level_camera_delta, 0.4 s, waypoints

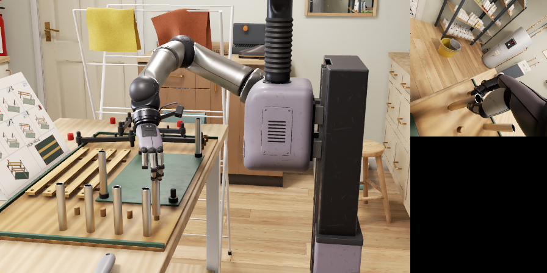R -113 433 1212, 0 100 0, 19 0 -98, 12, tips 12 26 104, 20 50 106, 5 51 105, -8 34 54. Base. Camera 556, 0 27 96, 100 0 0

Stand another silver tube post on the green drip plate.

R514451539500500500488t501509498i499496499m501496499r500500498 B500500500
